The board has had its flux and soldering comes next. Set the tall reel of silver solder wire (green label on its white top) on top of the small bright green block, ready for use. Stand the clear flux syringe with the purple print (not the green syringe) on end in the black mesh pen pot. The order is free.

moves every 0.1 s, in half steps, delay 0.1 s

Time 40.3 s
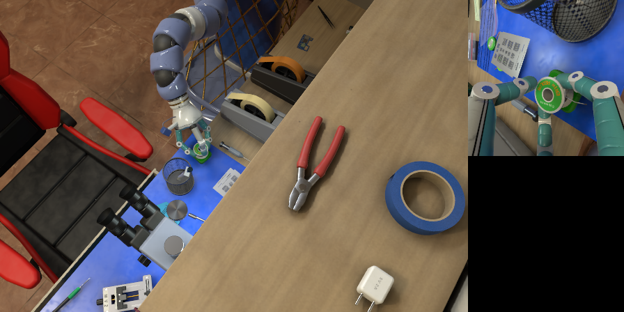C566 R479783379536571440463570560029t500479645i521510645m479510645e483754477

R503498497t500493501i503504500m497504500
Rt500481502i514511501m486510501
Rt500482501i515511501m485511501
Rm488508501
Rt500496500i505503500m495503500
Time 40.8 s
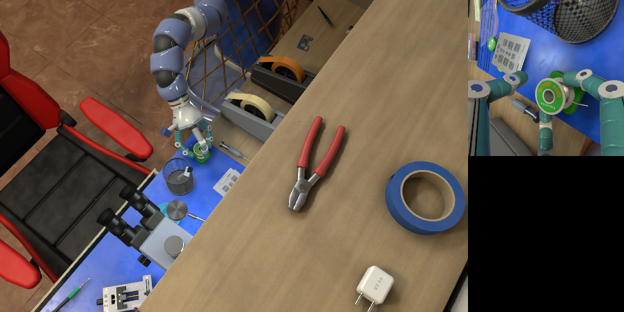C566 R479783379536571440463570560064t500460646i535520646m466520646e483754476

hold
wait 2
R495486511
R489472523
R481454534
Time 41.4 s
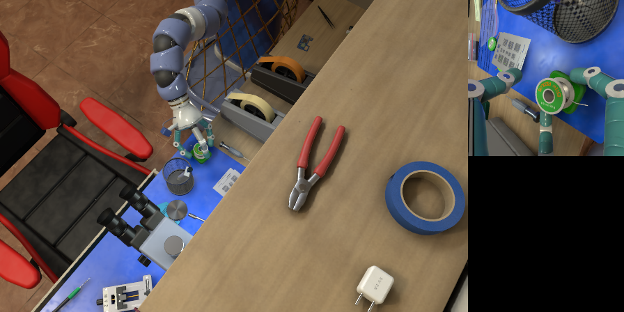C566 R479782380536571440462570560066t500459647i536521646m464521646e483753477

R478438540t500494500i505503500m495503500e516456507
R483424544e521442501
R487414546t500495500e533422501
R493414540t500493500i506504500m494504500e532422498
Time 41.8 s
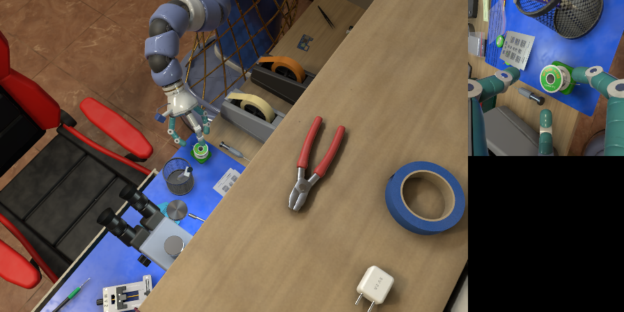C566 R475771387536571439463571560076t500454647i540523646m460523646e487745478

R497422535e531424496
R499442527e525438496
R498458517i502501500e527430501
R499472513e529420508
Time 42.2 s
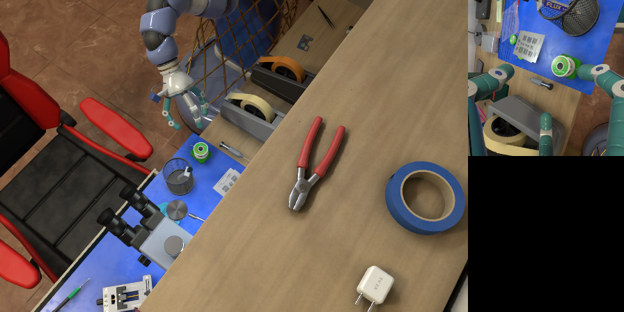C566 R474759393536571439463571560087t500448647i544526646m456526646e492732478

Re521436506
hold
hold
hold
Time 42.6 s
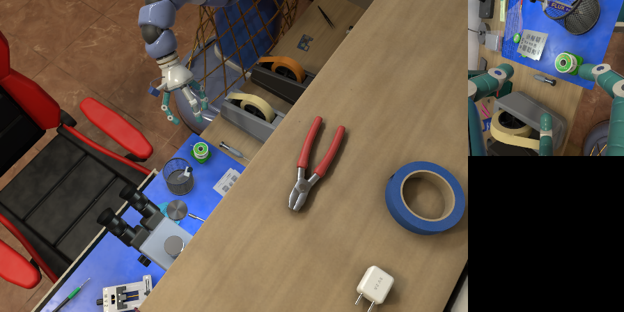C566 R474756394537571440463570560088t500448647i545526646m455526646e494724479

hold
R501498501
hold
hold
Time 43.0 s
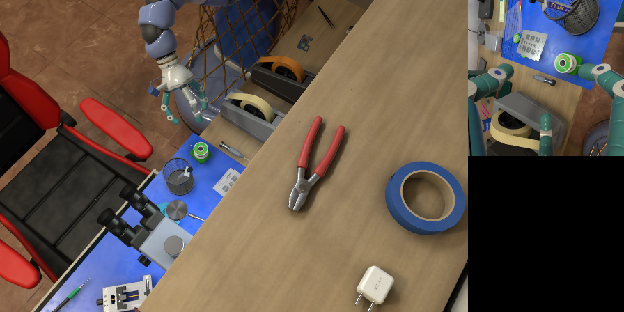C566 R474756394536571440463570560088t500448647i545526646m455526646e495724479

hold
hold
hold
hold
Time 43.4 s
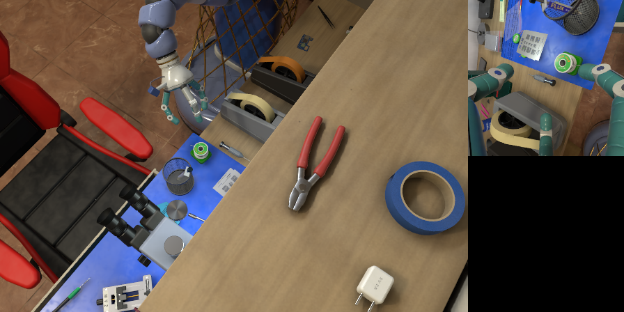C566 R474756394536571440463570560088t500448647i545526646m455526646e495724479

done
